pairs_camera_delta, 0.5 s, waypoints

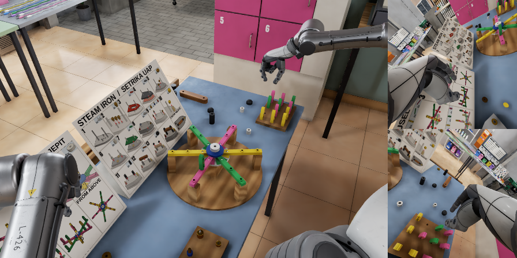R 301 -196 1194, 2 76 65, -87 -31 39, 12, tips 15 31 135, 16 70 135, 7 47 81, -11 44 72. L -276 162 676, 2 75 66, 7 65 -75, 32, tips 15 -27 134, 25 -75 135, 7 -75 135, -11 -44 71. Base. Camera 804, -2 -76 -66

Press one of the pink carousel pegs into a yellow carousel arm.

R: position x=+38 y=+2 z=+70 rotation rx=+0.3 ry=-0.1 rz=-0.7 grip=-1 thumb thumb_x=+0 thumb_y=+0 thumb_z=+0 index index_x=+0 index_y=+0 index_z=+0 middle middle_x=+0 middle_y=+0 middle_z=+0 ring ring_x=+0 ring_y=+0 ring_z=+0 | L: position x=+0 y=+0 z=+0 grip=-1 thumb thumb_x=+0 thumb_y=+1 thumb_z=+0 index index_x=+0 index_y=+1 index_z=+0 middle middle_x=+0 middle_y=+0 middle_z=+0 ring ring_x=+0 ring_y=+0 ring_z=+0 | base forward=+0 left=+0 turn_left=+0.0
